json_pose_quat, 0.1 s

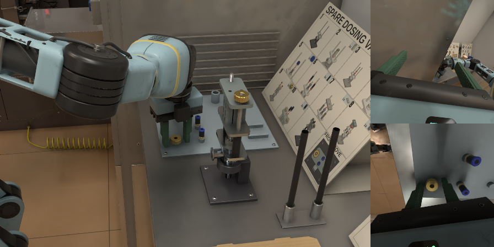R 504 -255 13, 0 0 -100, 100 4 0, 42. L 332 211 546, 70 -70 -14, -70 -71 7, 110. Base. Camera 210 -1063 646, 30 77 -56, 93 -35 2
{"right": {"position": [0.504, -0.255, 0.013], "rotation": [0.000, 0.693, 0.721, 0.000], "gripper": 0.042}, "left": {"position": [0.332, 0.211, 0.546], "rotation": [0.270, 0.707, -0.264, 0.598], "gripper": 0.110}, "base": [0.000, 0.000, 0.000]}

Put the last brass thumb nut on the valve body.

{"right": {"gripper": 0.002}, "left": {"position": [0.332, 0.211, 0.547]}}
